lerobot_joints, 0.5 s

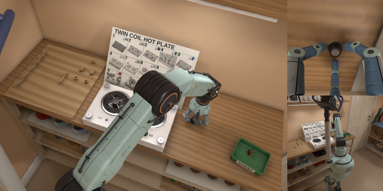R joints 27 41 81 5 51 -91, 507 -271 24, 1 0 -100, 48 88 0, 43, tips 0 -30 146, 26 15 146, -26 15 146. Torso joints 275. Base. Camera -177 -218 1030, 57 17 -80, 35 -94 5
{"j1.pos": 27.5, "j2.pos": 40.7, "j3.pos": 81.2, "j4.pos": 5.0, "j5.pos": 50.6, "j6.pos": -91.5, "grip.pos": 31, "thumb_x.pos": 0.0, "thumb_y.pos": -29.8, "thumb_z.pos": 146.2, "index_x.pos": 25.6, "index_y.pos": 14.8, "index_z.pos": 146.4, "middle_x.pos": -25.9, "middle_y.pos": 14.7, "middle_z.pos": 146.1, "t1.pos": 274.7, "forward.pos": 0.0, "left.pos": 0.0, "turn_left.pos": 0.0}

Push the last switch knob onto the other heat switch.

{"j1.pos": 27.4, "j2.pos": 41.2, "j3.pos": 81.6, "j4.pos": 5.0, "j5.pos": 49.6, "j6.pos": -91.5, "grip.pos": 29, "thumb_x.pos": 0.0, "thumb_y.pos": -27.3, "thumb_z.pos": 146.2, "index_x.pos": 23.1, "index_y.pos": 13.4, "index_z.pos": 146.4, "middle_x.pos": -23.8, "middle_y.pos": 13.7, "middle_z.pos": 146.1, "t1.pos": 274.7, "forward.pos": 0.0, "left.pos": 0.0, "turn_left.pos": 0.0}
